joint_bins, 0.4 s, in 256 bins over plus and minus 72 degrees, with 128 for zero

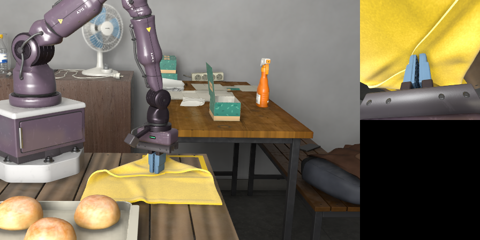R joints -24 49 12 122 -42 14 147, 263 184 23, 0 0 -100, -96 -28 0, 4. Camera 1025 -605 417, -64 73 -24, 75 66 3

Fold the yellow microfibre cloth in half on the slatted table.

128 128 128 128 128 128 128 23
